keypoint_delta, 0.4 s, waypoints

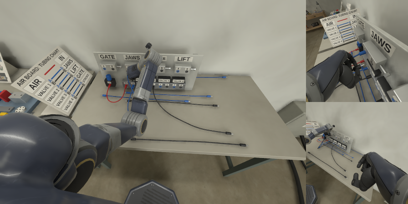R 573 243 48, -40 90 19, -13 -26 96, 10, tips 17 29 106, 18 64 108, 6 44 74, -10 40 66, -21 39 59. L -107 474 610, 3 91 42, 100 0 -6, 1, tips 19 -36 106, 18 -59 108, 7 -45 63, -10 -42 56, -22 -42 51. Base. Head 24 50. Camera 1514, 0 77 64, 100 0 0

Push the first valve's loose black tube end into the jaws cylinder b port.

R500500500500499504501502495t500501499i500500500m500500500r500500500l500501499 L502506512494499502503499501t502479486i505521486m500501500r500500500l500500500 B500500500
